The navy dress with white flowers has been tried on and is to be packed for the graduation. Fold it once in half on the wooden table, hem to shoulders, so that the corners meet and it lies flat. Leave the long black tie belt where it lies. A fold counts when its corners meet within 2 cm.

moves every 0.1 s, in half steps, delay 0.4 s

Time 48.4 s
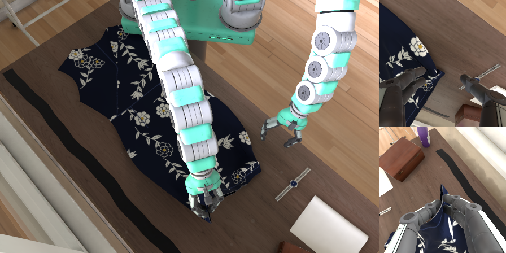C566 R516729288514586451403502475000t500490646i512507647m488505646e488667384 L578753351477595477591512460067t500542645i512459646m488459647e594642411

R501480498 L470504451513566462500
R501490498 L470508453517566464500
L472504452518564468500
L475508457518558472500
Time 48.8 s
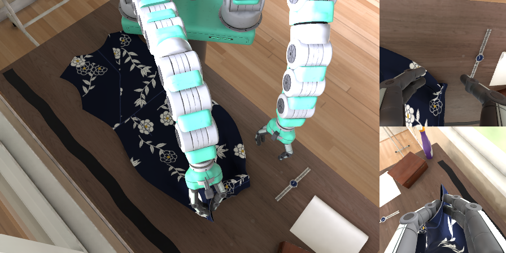C566 R516715287516583446403502475000t500490646i512507647m488505646e487662386 L573753342497599485563491423067t500542645i512459646m488459647e575642400

L478506467519548477500
L485504476512532483500
L490504486508518490500
L491496488502512494500
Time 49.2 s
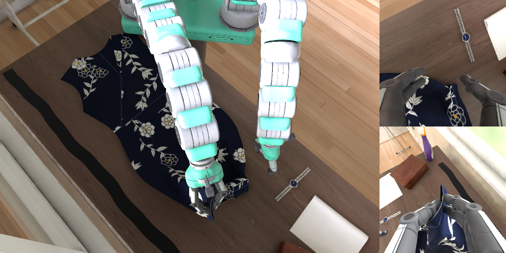C566 R516713287516582445403502475000t500490646i512507647m488505646e487661386 L567754332516599493519490402067t500542645i512459646m488459647e557648388

L494500494502510494500e492512497
L498506499502506494500e498512499
Le506512500
Le512508502
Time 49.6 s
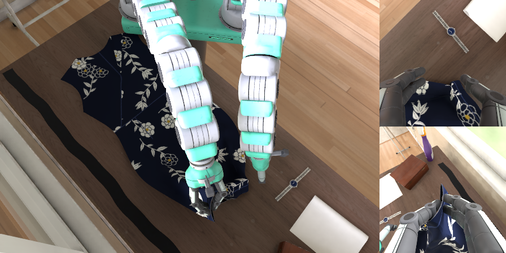C566 R516713287516582445403502475000t500490646i512507647m488505646e487662386 L564755327527596498493500400067t500542645i512459646m488459647e548654382

Le516506503
Le516506503
R500500500 Le514506503
L500500500500500500500
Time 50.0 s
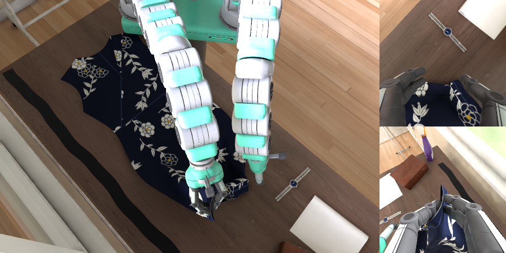C566 R516713287516582445403502475000t500490646i512507647m488505646e487662386 L563755326530595498489501401067t500542645i512459646m488459647e545655381

hold
L501500498499496502500
L502502488495484507500
L502506477493472514500
L502512469491462525500
L503514463491458531500
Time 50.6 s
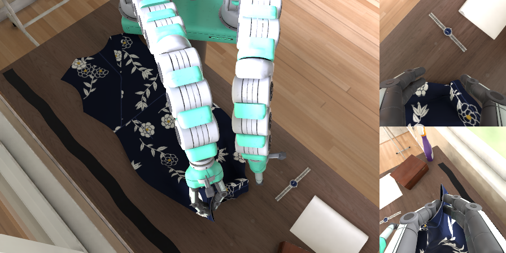C566 R516713287516582445403502475000t500490646i512507647m488505646e487662386 L563755326530595498489501401067t500542645i512459646m488459647e545655381

L503514456491458537500
L501518454494460540500
L503522455497464545500
L505526457500470547500
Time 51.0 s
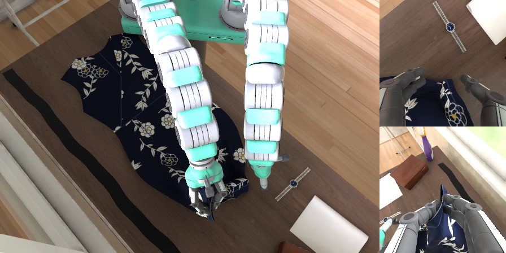C566 R516713287516582445403502475000t500490646i512507647m488505646e487661386 L564757322518598499510497401067t500542645i512459646m488459647e550657378

L505522461501478545500
L503524467501484540500
L503516473499490534500
L502514484500494523500
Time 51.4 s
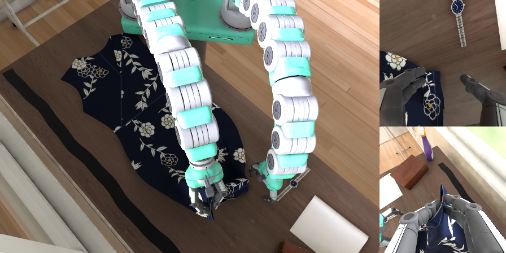C566 R516713287516582445403502475000t500490646i512507647m488505646e487661386 L563761313489599498537502407067t500542645i512459646m488459647e564665372

L501506492500498513500
hold
hold
hold
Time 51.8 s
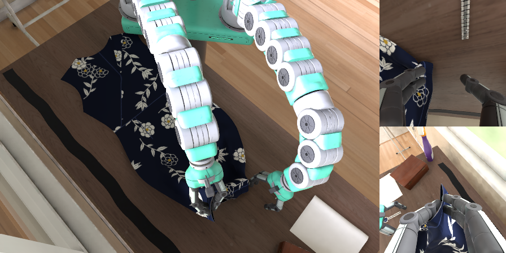C566 R516713287516582445403502475000t500490646i512507647m488505646e487661386 L563765306464593497544515412067t500542645i512459646m488459647e577678368

hold
L485498501507492511500
L471496505514486520500
L459496507522480527500
L451494506527478533500e529544483
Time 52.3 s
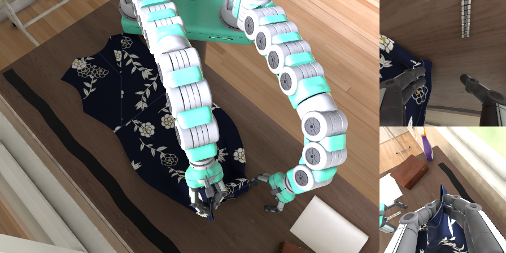C566 R516713287516582445403502475000t500490646i512507647m488505646e487662386 L563765306461592497544516412067t500542645i512459646m488459647e579682367

L447494505529478533500e542544483
L450502510530480534500e544548484
R500500500 L452512511527482531500e536554487
L461522509521486524500e529548491
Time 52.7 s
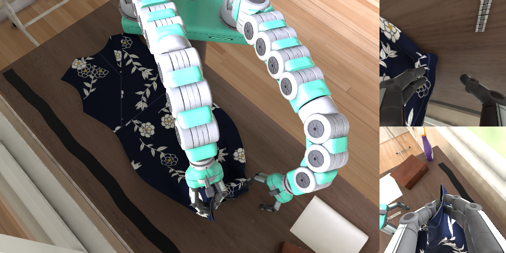C566 R516713287516582445403502475000t500490646i512507647m488505646e487661386 L558764307451587501549529418067t500543645i512459646m488459647e580687365

R500500500 L468528512514492515500e518522498
L474530519
L483520519
R500500500 L485510518
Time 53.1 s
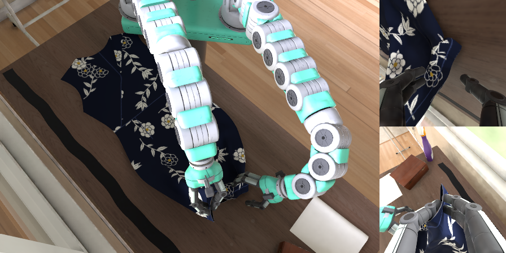C566 R516713287516582445403502475000t500490646i512507647m488505646e487661386 L547764308433574509551555434067t500543645i512459646m488459647e587696362

hold
hold
hold
R500500500
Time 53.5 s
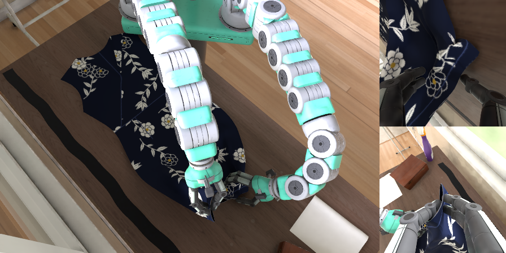C566 R516713287516582445403502475000t500490646i512507647m488505646e487661386 L541769312428568511549562439067t500543645i512459646m488459647e589698362

hold
Lt500496500i500504500m500504500
L500504500t500495500i500505500m500505500
L503506499t500495500i500505500
L503506497t500495500i500505500m500505500
L504504495t500495500i500505500m500505500
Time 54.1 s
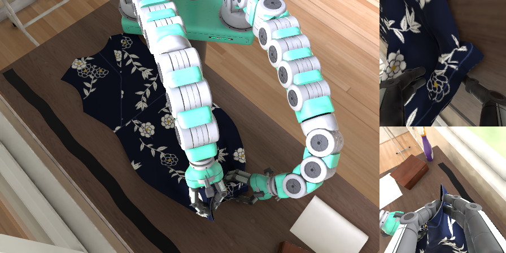C566 R516713287516582445403502475000t500490646i512507647m488505646e487661386 L541769313428568511549562439067t500542645i512459646m488459647e588696363

L501502496t500495500i500505500m500505500
Lt500495500i500505500m500505500
Lt500496500i500505500m500505500
Lt500496500i500505500m500506500
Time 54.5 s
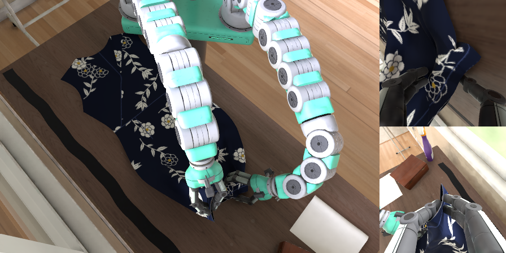C566 R516713287516582445403502475000t500490646i512507647m488505646e487661386 L541771312428568511549562439055t500537645i512465647m488464647e588697362

L500500500t500496500i500505500m500506500
Lt500496500i500505500m500506499
Lt500496500i500505500m500506500
Lt500496500i500505500m500506500
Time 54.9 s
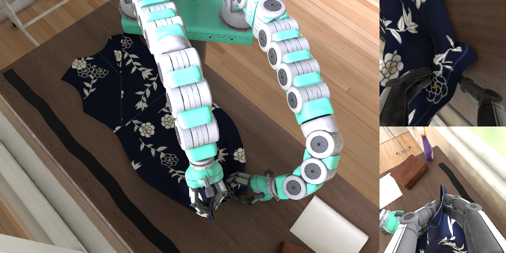C566 R516713287516582445403502475000t500490646i512507647m488505646e487661386 L541771312428568511549562439045t500531645i512470647m488470647e588698362

Lt500496500i500505500m500505500
Lt500496500i500505500m500506500
Lt500496500i500505500m500506500
Lt500496500i500505500m500506500
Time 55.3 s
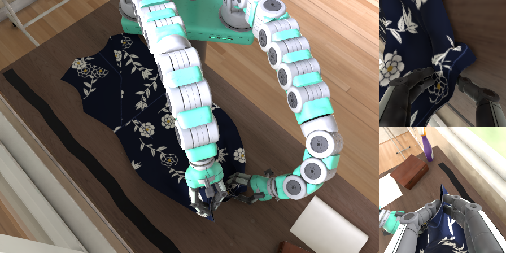C566 R516713287516582445403502475000t500490646i512507647m488505646e487661386 L541771312428568511549562439034t500527645i512476647m488476647e588698362

Lt500496500i500505500m500506499
Lt500496500i500505500m500506499
Lt500496500i500505500m500506500
Lt500496500i500505500m500505500
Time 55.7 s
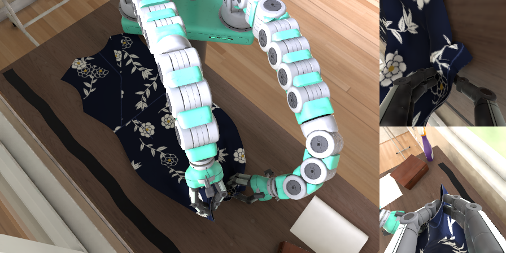C566 R516713287516582445403502475000t500490646i512507647m488505646e487661386 L541771312428568511549562439024t500522645i512481647m488482647e588698362

Lt500496500i500505500m500505500
Lt500496500i500506499m500506499
Lt500495500i500506499m500506499
Lt500495500i500506499m500506499
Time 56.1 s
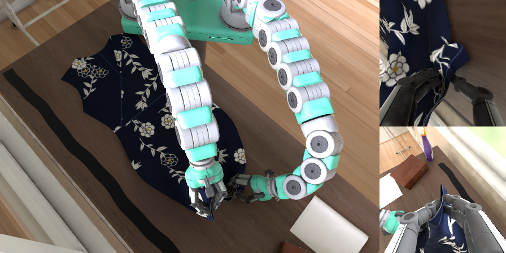C566 R516713287516582445403502475000t500490646i512506647m488505646e487661386 L541771312428568511549562439014t500518645i512486647m488487647e588698362

Lt500495500i500506500m500506500
Lt500494500m500506500
Lt500494499i500507499m500507499
Lt500498499i500508499m500507499
Lt500494497i500506497m500506497
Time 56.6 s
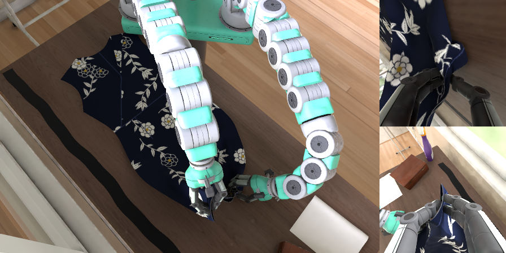C566 R516713287516582445403502475000t500490646i512506647m488505646e487661386 L541771312428568511549562439007t500515646i512490647m488492647e588698362

Lt500489496i500509496m500509496
Lt500484493i500511494m500512494
hold
hold
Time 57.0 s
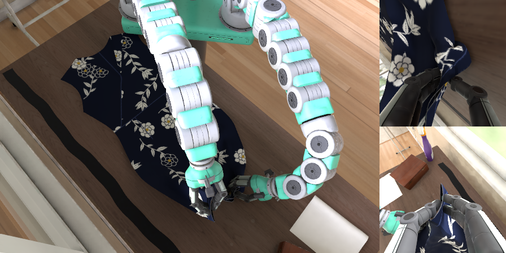C566 R516713287516582445403502475000t500490646i512506647m488505646e487661386 L541771312428568511549562439003t500514647i512493648m488494648e588698362

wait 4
L505484504497500497500
L513464507492502493500
R500498500 L523442514485504488500
L531432520483506483500
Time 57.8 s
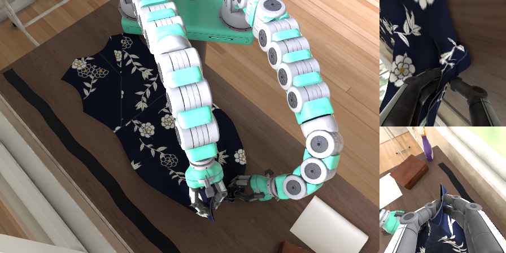C566 R516713287516582445403502475000t500490646i512506647m488505646e487661386 L541771312428568511549562439001t500513646i512494647m488495648e588698362

L541422521479506480500
L548428525479506480500
R500500500498500499500 L550442526481506483500t500487495
L546452525484506484500
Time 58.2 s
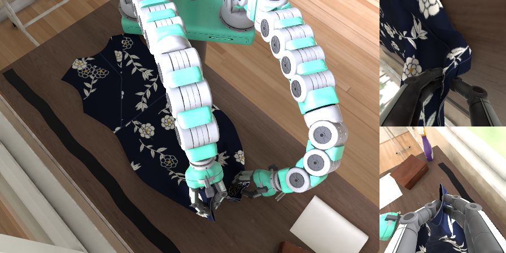C566 R516713287516582445403502475000t500490646i512506647m488505646e487662386 L544763314432573506552554433000t500511646i512494647m488496647e588688365

L539468522488506485500
L531476515491504488500
L518490510496502494500
hold
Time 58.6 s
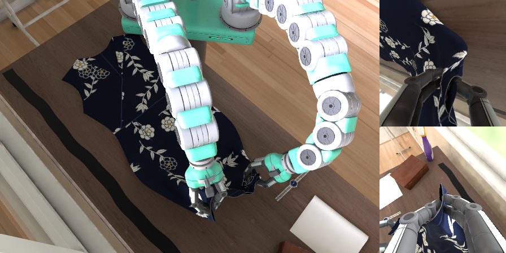C566 R516713287516582445403502475000t500490646i512506647m488505646e487661386 L554750319442581498555537425000t500511646i512495647m488496647e589665376

L500500500
hold
hold
hold
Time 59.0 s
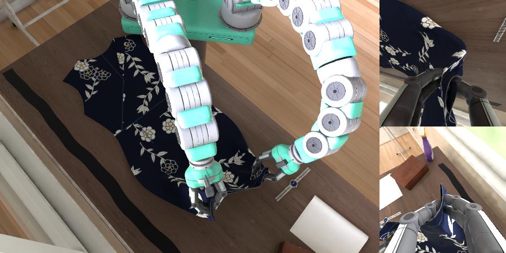C566 R516713287516582445403502475000t500490646i512506647m488505646e487661386 L559746322447585494556529422000t500511646i512495647m488496647e589657381

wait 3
R506500500 L516500497
R512502502500498500500 L534500495502502501500
R518504502 L553502493504502499500
R520506503500498500500 L562504492
R522506504500496500500 L567508490503500499500
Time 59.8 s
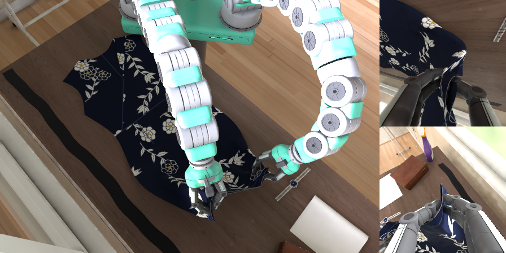C566 R516713287516582445403502475000t500490646i512506647m488505646e487661386 L559746322447585494555529422000t500511646i512495647m488496647e589657381

R520504503 L562512492504500501500
R518504502 L556512490504500501500
R516504503502498501500 L545514493
R508502501 L518522496502500501500
